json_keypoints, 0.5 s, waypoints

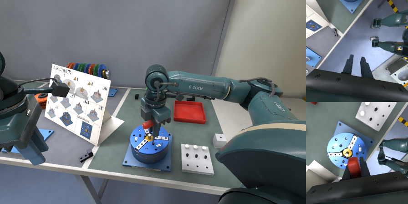R 383 -272 149, 1 3 -100, -100 7 0, 17. L 399 30 259, 0 0 -100, -96 27 0, 22. Base. Head -37 34. Camera 100 -53 523, 66 -50 -57, -60 -80 0
{"right": {"points": [382.4, -276.2, 269.1, 401.8, -273.5, 149.3, 364.6, -270.8, 149.1]}, "left": {"points": [399.0, 30.4, 379.2, 379.2, 36.0, 259.2, 419.5, 24.9, 259.3]}, "base": [0.0, 0.0, 0.000], "head": [-0.648, 0.602]}

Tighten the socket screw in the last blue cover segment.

{"right": {"points": [385.7, -277.1, 275.2, 394.7, -269.3, 155.4, 375.3, -275.9, 155.2]}, "left": {"points": [399.0, 30.5, 379.4, 379.1, 36.1, 259.3, 419.5, 25.0, 259.4]}}
